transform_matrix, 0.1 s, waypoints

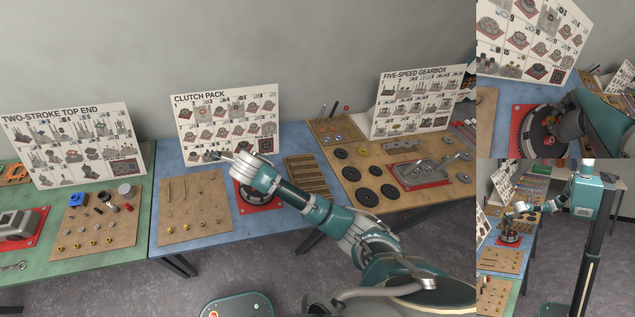R 505 -143 906, 1 -1 -100, 81 -58 1, 4, tips 15 33 124, 16 59 126, 7 45 63, -11 43 56, -22 42 51. Base. Head -11 53. Camera 126 -16 1528, 59 -11 -80, -19 -98 0
matrix: 0.582 0.813 0.007 0.505 0.813 -0.582 -0.010 -0.143 -0.004 0.012 -1.000 0.906; gripper: 0.004; thumb: 0.015 0.033 0.124; index: 0.016 0.059 0.126; middle: 0.007 0.045 0.063; ring: -0.011 0.043 0.056; little: -0.022 0.042 0.051
base: 0.000 0.000 0.000
head: -0.192 0.924

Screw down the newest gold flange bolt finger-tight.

matrix: 0.149 0.989 0.002 0.504 0.989 -0.149 -0.004 -0.143 -0.004 0.002 -1.000 0.907; gripper: 0.009; thumb: 0.015 0.029 0.124; index: 0.015 0.062 0.125; middle: 0.006 0.045 0.063; little: -0.021 0.041 0.052
head: -0.204 0.916
